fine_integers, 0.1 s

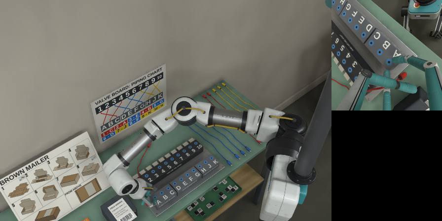R 502 -18 88, -24 -41 -88, 32 82 -47, 49, tips 0 53 154, 17 10 200, -17 10 200. Base. Camera 153 752 1565, 23 -63 -74, -95 -32 -2
50182,-1787,8757,-5594,-28468,6972,4911,0,5346,15437,1714,997,19959,-1680,1004,19955,0,0,0

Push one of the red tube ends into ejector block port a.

50243,-2068,10748,-5591,-28460,6986,4945,0,5334,15454,1718,1011,19954,-1736,1039,19953,-20,-6,-2
